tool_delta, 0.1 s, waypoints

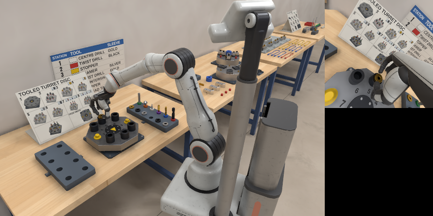R -339 753 1209, 1 100 0, -75 1 67, 20, tips 26 39 155, 27 96 156, 9 64 90, -14 60 80, -31 59 72. Base. Camera 855, 0 50 87, 100 -1 0

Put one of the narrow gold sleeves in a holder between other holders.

R484503484499500501507t498495500i497504501m500497511r500498506l501497507 B500499500
